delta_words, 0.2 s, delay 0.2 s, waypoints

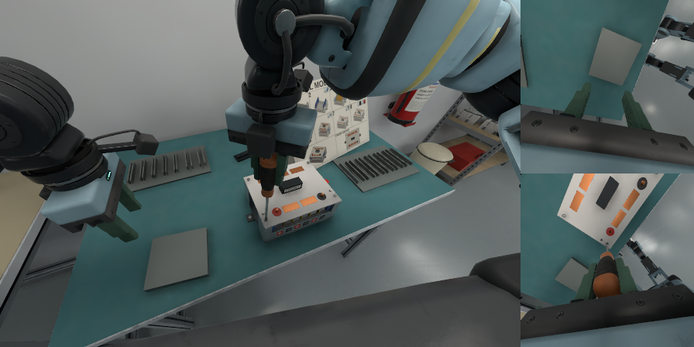R 15 226 208, 1 100 -1, 93 -2 -37, 29. L -232 284 152, 0 100 -1, 35 -1 -94, 52. Base. Head -9 47. Camera 476, 0 73 68, 100 0 0

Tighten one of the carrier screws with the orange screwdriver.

R right 1 down 5 cw 28 close 29 L right 0 B500501500
